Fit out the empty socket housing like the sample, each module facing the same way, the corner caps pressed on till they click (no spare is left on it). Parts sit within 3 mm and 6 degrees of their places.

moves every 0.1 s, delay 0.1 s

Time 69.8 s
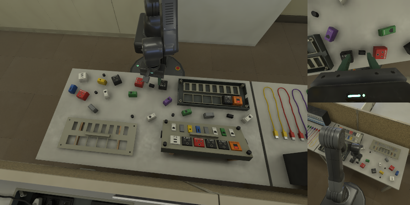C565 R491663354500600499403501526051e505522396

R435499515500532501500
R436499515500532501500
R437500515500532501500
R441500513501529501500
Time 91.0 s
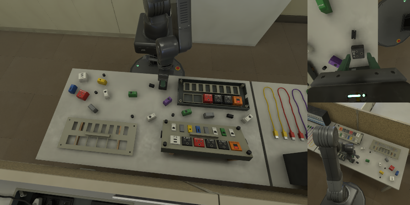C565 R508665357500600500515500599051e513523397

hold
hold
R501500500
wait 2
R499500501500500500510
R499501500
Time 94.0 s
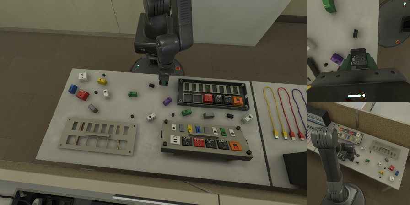C565 R509661356500600500508500600044e512521400

R518498492500464500500
R521499491500459500500
R521500491500456499500
R521500490500455499500
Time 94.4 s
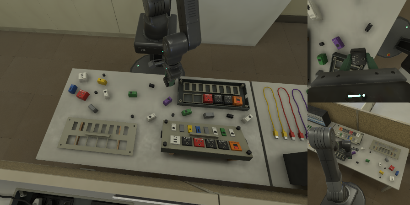C565 R516659353500600500459500591044e515521401

R521499490500456500500
R522499490500456500500
R522499491500455500500
R521499491500455499500
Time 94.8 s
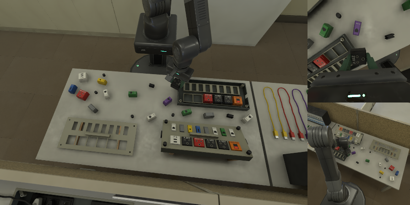C565 R525659348500600500411500546044e520523399

R521499490500455499500
R521500490499456500500
R522500491499456500500
R521499491500455500500
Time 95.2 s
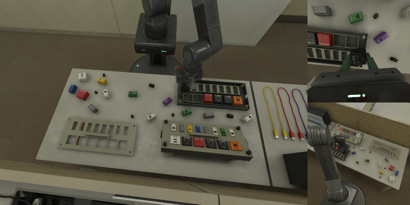C565 R535659344500600500402500481044e525525397

R521499490500455500500
R521499490500455499500
R521499491500456499500
R519499491499459500500
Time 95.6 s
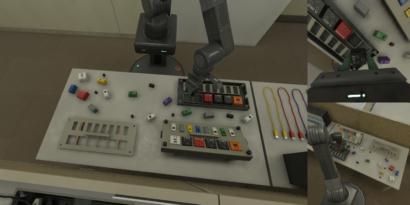C565 R544659339500600500435501424044e529528395

R517500492499464500500
R513504495500473500500
R508509497500482500500
R503514499499491499500
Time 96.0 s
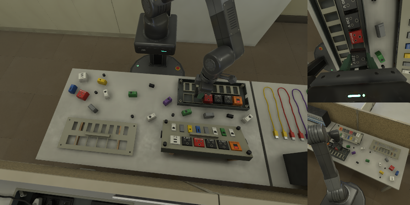C565 R552660336500600500483500402044e533531393

R500516500
R499511501500500500500
hold
hold
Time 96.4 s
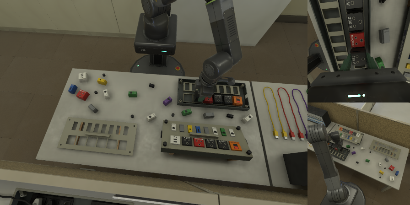C565 R553666335500600500491500400044e536534390

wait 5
R498500501
R498501501
R498503501
R499504501
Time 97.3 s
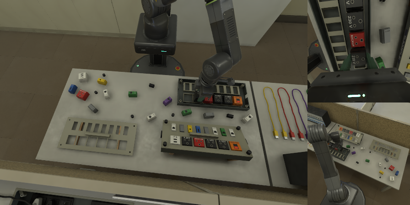C565 R553666335500600500491500400044e536534390

R499505501
R499505501
R499505500
R499505501
